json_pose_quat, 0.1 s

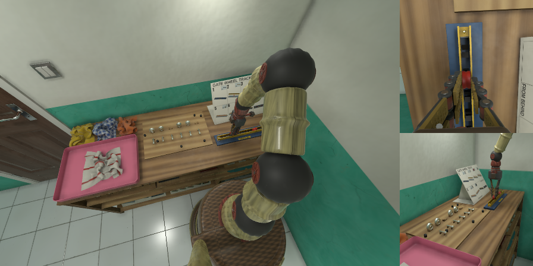R 500 -172 83, 0 0 -100, 100 0 0, 15. Base. Camera 44 172 932, 50 -13 -85, -25 -97 0
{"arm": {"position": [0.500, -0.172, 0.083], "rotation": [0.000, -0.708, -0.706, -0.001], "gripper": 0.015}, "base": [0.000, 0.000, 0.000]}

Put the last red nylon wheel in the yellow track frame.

{"arm": {"position": [0.500, -0.172, 0.077], "rotation": [-0.001, -0.708, -0.706, -0.001], "gripper": 0.008}}
